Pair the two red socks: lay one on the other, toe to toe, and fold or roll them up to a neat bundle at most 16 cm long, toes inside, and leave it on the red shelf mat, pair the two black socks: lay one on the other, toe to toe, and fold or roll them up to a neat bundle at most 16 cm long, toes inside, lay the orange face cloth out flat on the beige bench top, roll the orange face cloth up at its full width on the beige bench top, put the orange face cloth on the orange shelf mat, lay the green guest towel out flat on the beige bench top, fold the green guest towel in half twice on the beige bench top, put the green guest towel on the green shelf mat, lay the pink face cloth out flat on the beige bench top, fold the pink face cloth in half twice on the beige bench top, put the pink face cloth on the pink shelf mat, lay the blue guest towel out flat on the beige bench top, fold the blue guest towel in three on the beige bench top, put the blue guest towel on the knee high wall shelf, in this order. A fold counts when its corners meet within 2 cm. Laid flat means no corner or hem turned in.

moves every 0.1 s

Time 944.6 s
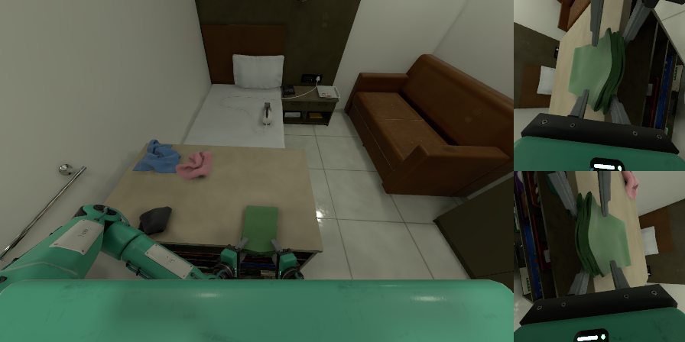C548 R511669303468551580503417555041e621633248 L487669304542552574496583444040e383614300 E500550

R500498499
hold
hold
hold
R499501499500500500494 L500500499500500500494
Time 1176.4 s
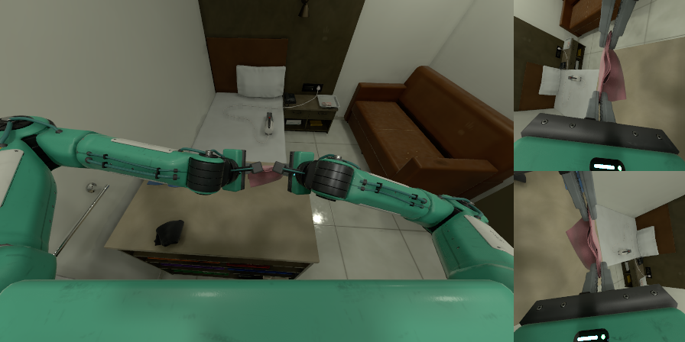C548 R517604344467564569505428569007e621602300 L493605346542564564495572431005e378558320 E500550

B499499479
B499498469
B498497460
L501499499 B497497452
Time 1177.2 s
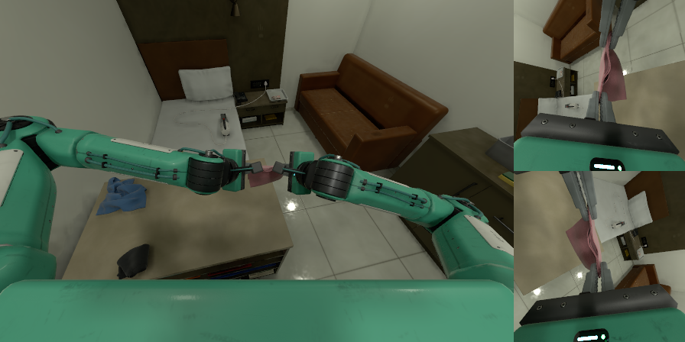C548 R517604344467564569505428569007e619602303 L493604346542564564495572431005e376557317 E500550

B496495423
B496495420
B496495419
B495495419
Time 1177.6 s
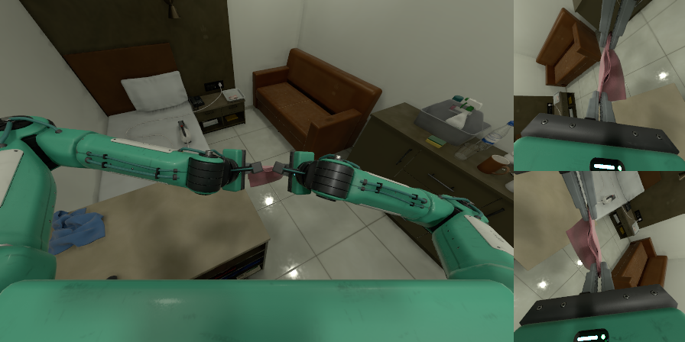C548 R517604344467564569505428569007e619602303 L493604346542564564495572431005e375557317 E500550

B495495420
B496495422
B497496425
B496496430
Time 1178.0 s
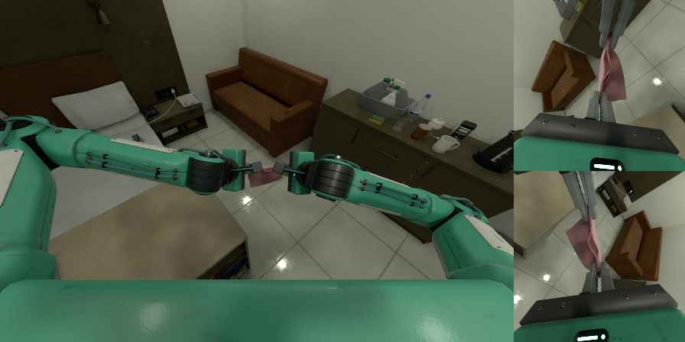C548 R517604344467564569505428569007e619602302 L493604346542564564495572431005e375557317 E500550

B496496436
B497496443
B498497450
B498497458
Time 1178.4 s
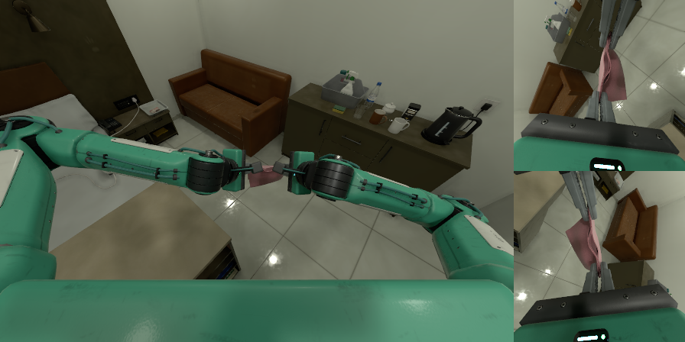C548 R517604344467564569505428569007e620602301 L493604346542564564495572431005e376557319 E500550

B498498468
B499499477
B500499487
B500500494
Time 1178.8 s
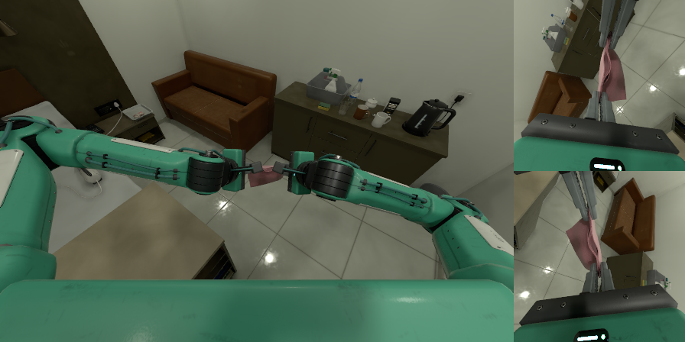C548 R517604345467564569505428569007e621602299 L493604346542564564495572431005e378558320 E500550

B500500495
B500500490
B500500483
B500500475
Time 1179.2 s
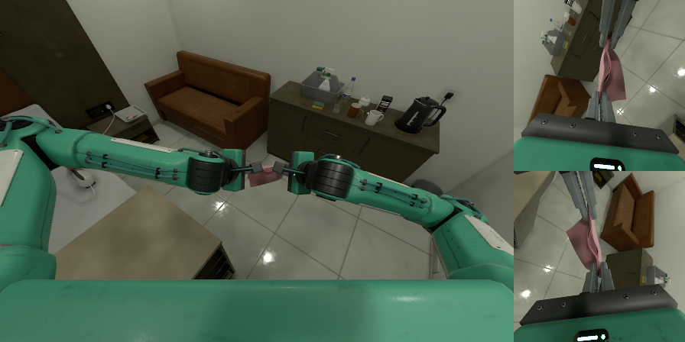C548 R517604344467564569505428569007e621602300 L493604346542564564495572431005e378558319 E500550

B500499469
B500499463
B501500457
B501500451
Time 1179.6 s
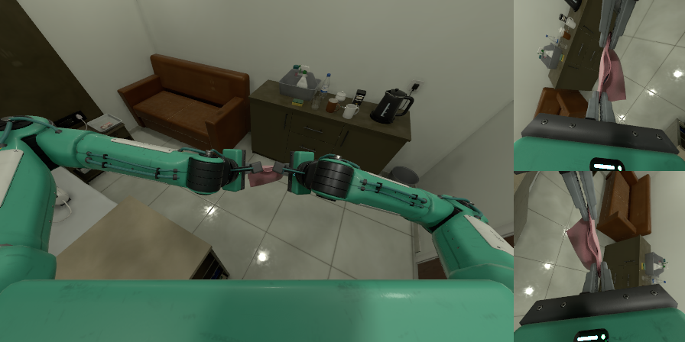C548 R517604345467564569505428569007e620602301 L493604346542564564495572431005e376558318 E500550

B500499445
B500499440
B501499436
B501499431
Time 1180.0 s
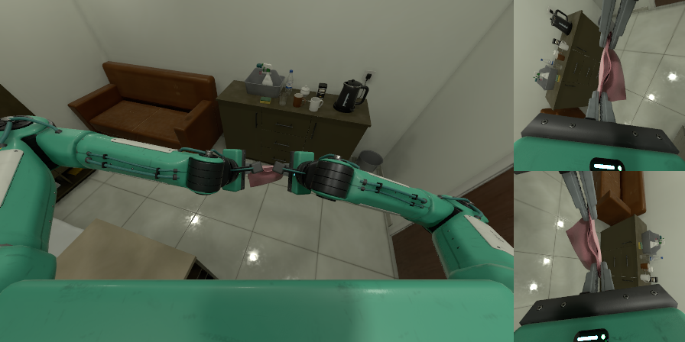C548 R517604344467564569505428569007e622602299 L493604346542564564495572431005e378557320 E500550

B500499427
B500500424
B501499422
B501499419
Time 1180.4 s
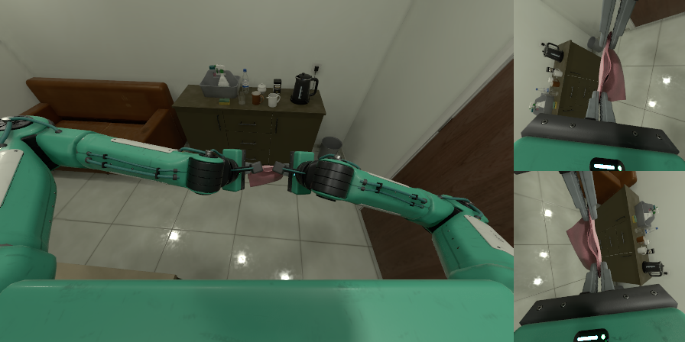C548 R517604344467564569505428569007e622602299 L493604346542564564495572431005e378557320 E500550

B500499417
B500499416
B501499415
B501499415
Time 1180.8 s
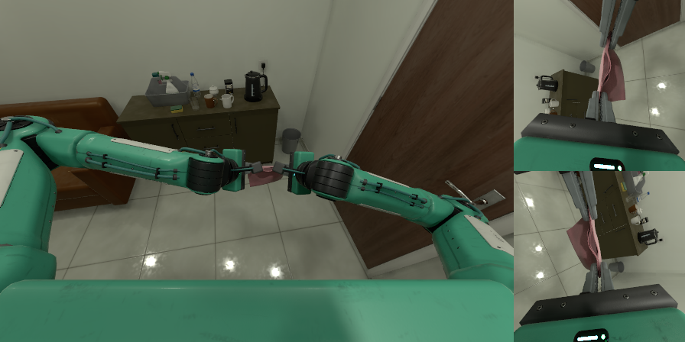C548 R517604344467564569505428569007e619602303 L493604346542564564495572431005e375557316 E500550

B500499415
B500499416
B501499418
B501499420
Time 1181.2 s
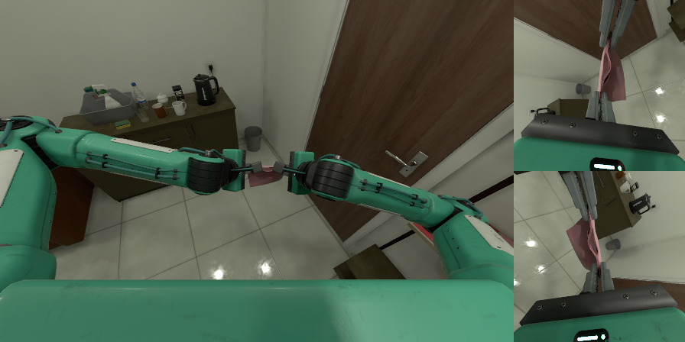C548 R517604344467564569505428569007e621602299 L493604346542564564495572431005e378557320 E500550

B500499422
B500499425
R500499498500500499495 B501500428
B501500432
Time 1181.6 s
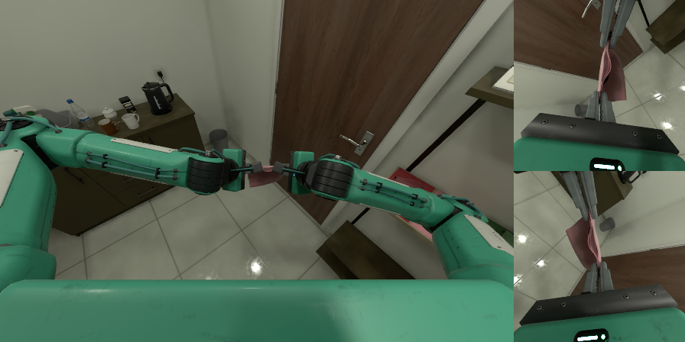C548 R517604344467565569504428569005e619602302 L493604346542564564495572431005e375557317 E500550

B500499437
B500499442
B501499447
B501500452
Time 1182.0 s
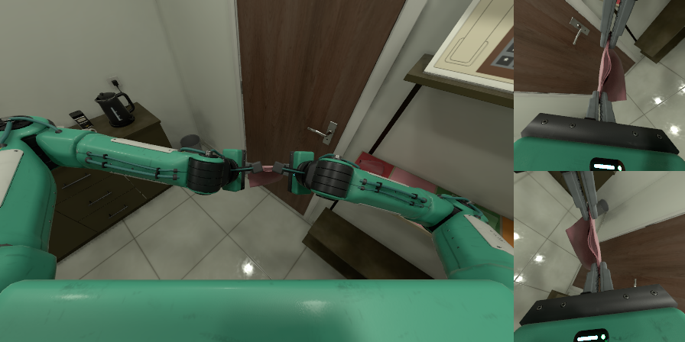C548 R517604344467565569504428569005e620602302 L493604346542564564495572431005e376558318 E500550

B500500458
B500500464
B500499470
B500499477
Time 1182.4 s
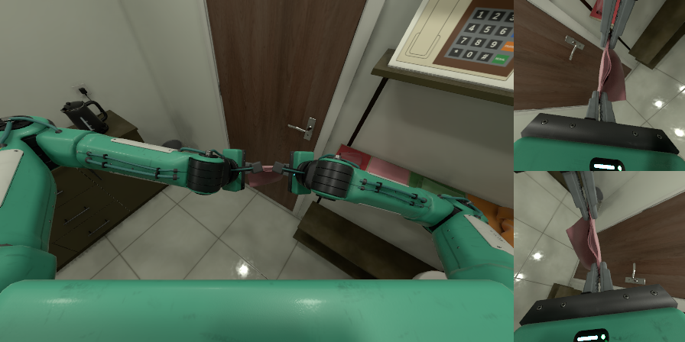C548 R518604344467565569504428570005e621602300 L493604346542564564495572431005e377557319 E500550

B500500484
R499499499 B500500490
B501500495
B505498491
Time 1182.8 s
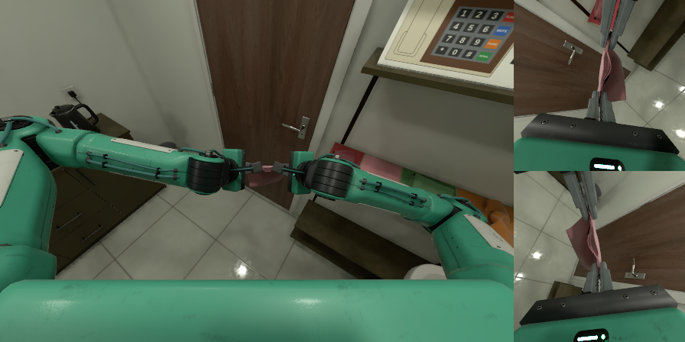C548 R517604345467565569504428569005e621602300 L493604346542564564495572431005e378558320 E500550

B510496480
B516494467
B522491455
R503500501500500501500 B528489445
